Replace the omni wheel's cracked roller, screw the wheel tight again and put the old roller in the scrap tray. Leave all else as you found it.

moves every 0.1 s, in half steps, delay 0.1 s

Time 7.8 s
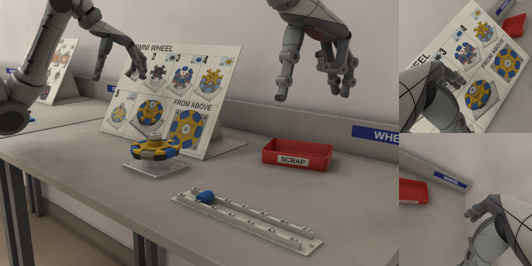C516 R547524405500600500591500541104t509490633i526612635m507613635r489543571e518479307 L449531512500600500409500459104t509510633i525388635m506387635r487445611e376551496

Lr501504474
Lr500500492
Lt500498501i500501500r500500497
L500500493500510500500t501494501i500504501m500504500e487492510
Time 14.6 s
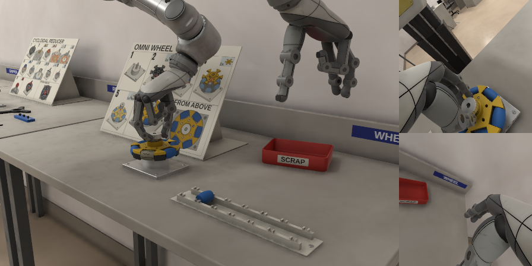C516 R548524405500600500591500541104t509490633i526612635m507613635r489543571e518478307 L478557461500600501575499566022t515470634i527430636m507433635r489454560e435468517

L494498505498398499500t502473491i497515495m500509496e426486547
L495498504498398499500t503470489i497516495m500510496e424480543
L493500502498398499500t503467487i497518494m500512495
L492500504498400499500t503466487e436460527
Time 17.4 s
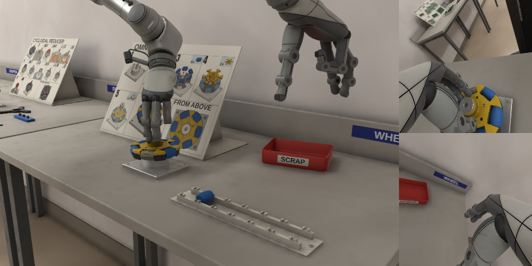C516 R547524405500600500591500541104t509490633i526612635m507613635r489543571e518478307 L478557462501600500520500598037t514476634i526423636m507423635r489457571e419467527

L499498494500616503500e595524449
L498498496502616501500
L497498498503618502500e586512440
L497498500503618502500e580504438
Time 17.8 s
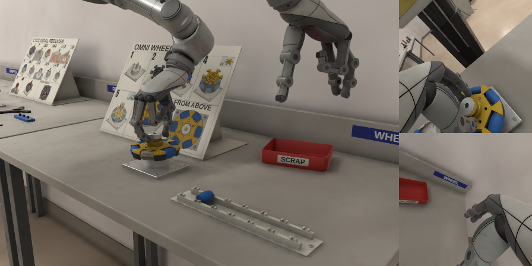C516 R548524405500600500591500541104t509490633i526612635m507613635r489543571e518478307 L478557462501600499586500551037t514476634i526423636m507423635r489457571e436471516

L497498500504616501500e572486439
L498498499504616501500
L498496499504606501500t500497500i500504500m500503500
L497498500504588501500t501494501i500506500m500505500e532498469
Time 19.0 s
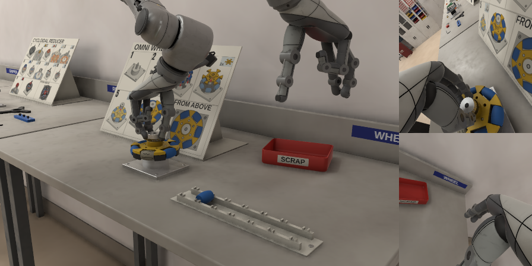C516 R548524405500600500591500541104t509490633i526612635m507613635r489543571e518479307 L478557461500600500584500446022t516468634i527430636m506430635r489457568e449468504

L498498503500494500500t503470488i496516494m500513494r500500497
L497498500500472500500t502473490i497514495m500511495r500500497
L497498500500444500500t502473490r500499497
L496498502500416500500t503470489i498516495m500512495r500499497e483504519
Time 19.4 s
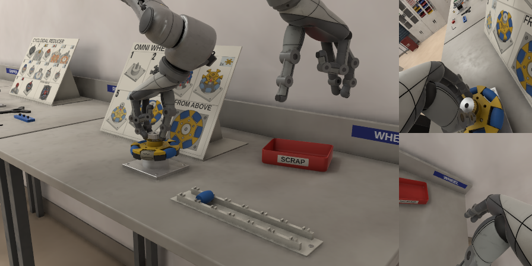C516 R548524405500600500591500541104t509490633i526612635m507613635r489543571e518479307 L478557461500600500593500464023t515469634i526429635m506430635r489456564e448469505

L496498502500396500500t503469488r500499497
L496498502500386500500t503466486i497518494m500514494
L496498502498384499500t503467486r500499498e445504548
L496498502498384499500t503467487m500513494
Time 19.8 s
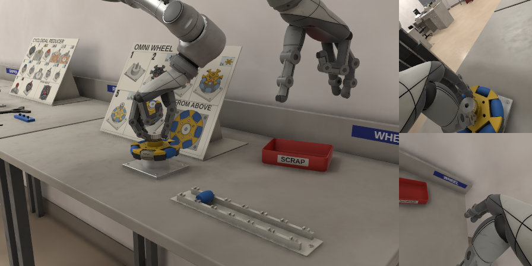C516 R548524405500600500591500541104t509490633i526612635m507613635r489543571e518479307 L478557462500600501592499540022t515468634i526430635m506430635r489455561e440469513

L496498502497384500500t503468487i497517494r500498499e427496552
L497498500497384500500t503468487
L497498500498384499500t503468487e418482548
L496498499500384497500t503467487i497518494
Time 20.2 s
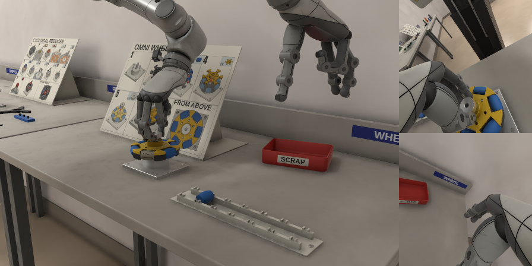C516 R547524405500600500591500541104t509490633i526612635m507613635r489543571e518478307 L478557462499600501532499595022t515468634i526430635m506430634r489453560e424466524

L497500500500388497500t503467487e428456531
L497498500497410498500t503467486m500514494
L497498500497434498500t503467486e480456503
L500500500500448497500t502467486
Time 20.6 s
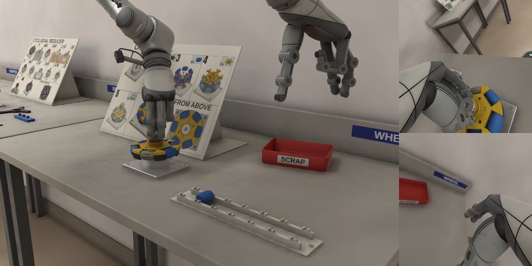C516 R547524405500600500591500541104t509490633i526612635m507613635r489543571e518479307 L478557462499600500467499594022t516468634i527429635m506430634r489453560e414457528

L497498498500452497500t502467486e475498509
L495498496498448499500t502467487i496519493
L495500496498436499500t502468487
L497500498500428497500t502467487
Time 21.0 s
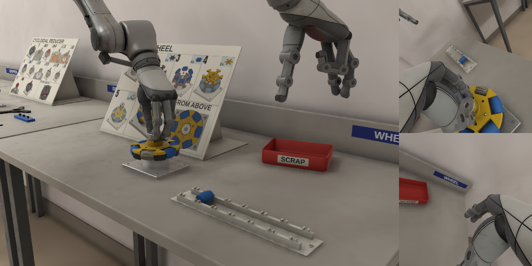C516 R547524405500600500591500541104t509490633i526612635m507613635r489543571e518478307 L477557462498600500434499575022t515468634i526430635m506430634r489453560e404465532

L498498499501426496500t502467487i497518494
L500498497500428497500t502467486
L500498497500438497500t501479493i498512497m500509497
L500498497500464497500t500496499i499502499m500502499
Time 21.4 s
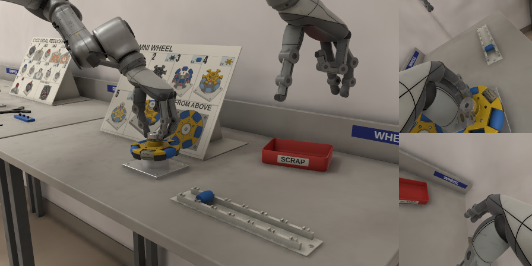C516 R547524405500600500591500541104t509490633i526612635m507613635r489543571e518478307 L477557462499600499406500533023t515468634i526429635m506430634r489453560e395484534

L501498498501496498500t500501500i500499500m500499500
L500500497501532498500
L498500499502560501500i500499500m500499500
L498500499502576501500t500499500i500499500m500499500
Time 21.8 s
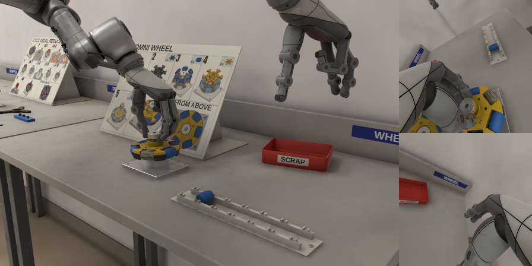C516 R547524405500600500591500541104t509490633i526612635m507613635r489543571e518478307 L477557462500600500413500548027t515471634i526428636m506428635r489453560e396480534

Re500502503 L500498497499582502500t500503500i500496500m500496500e568380487
L500496497497576500500t499506500i499494500m500493500r500502504
L500492503498562499500t499506500i499495500r500501505e588384462
L500494503500552500500t500503500i500499500m500497501r500501506e563438470
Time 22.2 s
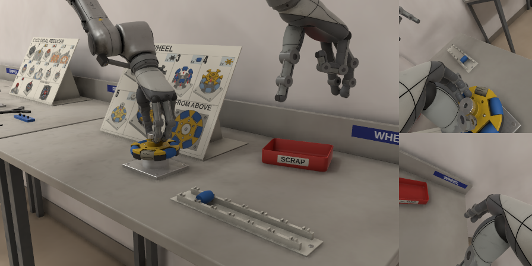C516 R548524405500600500591500541104t509490633i526612635m507613635r489543571e518478307 L478557462500600500449500586038t514476634i525422636m506422635r489455563e410457530

L498496499502550501500i500501500m500501501r500501506e535500487
L496496495500554503500t500499500r500501505e518548499
L495498496500576503500r500502504e528572496
L495498496499600502500r500501502
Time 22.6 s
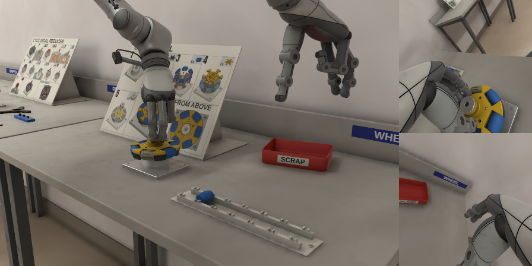C516 R547524405500600500591500541104t509490633i526612635m507613635r489543571e518478307 L478557463500600501488499599037t514476634i526423636m506423636r489456570e414462528

L498496493499614502500
L500496493499616502500e594530454
L499496494500618503500
L498496496502618501500
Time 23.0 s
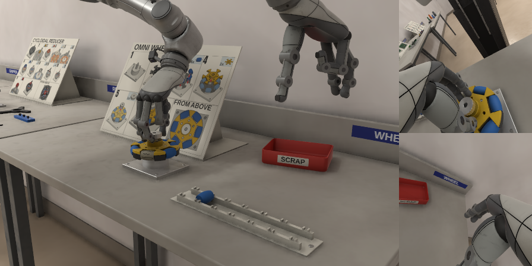C516 R548524405500600500591500541104t509490633i526612635m507613635r489543571e518478307 L478557462501600500565500576037t514476634i525423636m506423636r489457571e430470521

L498498496502618501500e584506441
L498498496502616501500e580488438
L498496496503616502500
L497496498503616502500t500499500i500502500m500502500e555492452
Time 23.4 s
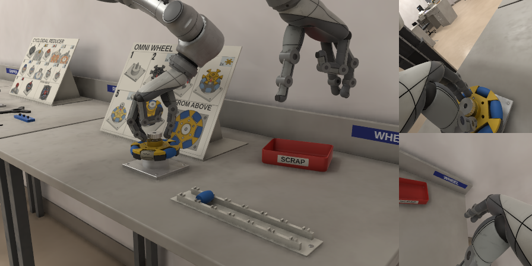C516 R547524405500600500591500541104t509490633i526612635m507613635r489543571e518478307 L478557462501600499600499504037t514476634i525423636m506423636r489457571e444469510

L497498498502600501500t501495500i500505500m500506500
L497498498502580501500i500505500e526492472
L496498499502550501500t501496500i500506500m500506500
Lt501496500i500505500m500501499
